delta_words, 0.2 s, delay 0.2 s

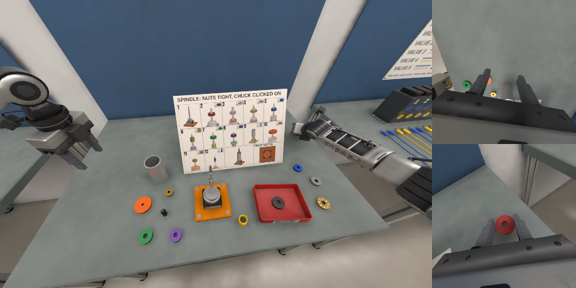R 412 466 544, 22 64 74, 96 0 -29, 41. L -371 329 267, 0 100 0, 10 0 99, 58. Base. Head 0 46. Camera 509, 0 72 69, 100 0 0

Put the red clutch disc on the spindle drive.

R left 39 up 70 near 55 ccw 5 close 13 L near 1 B500500500 E499500
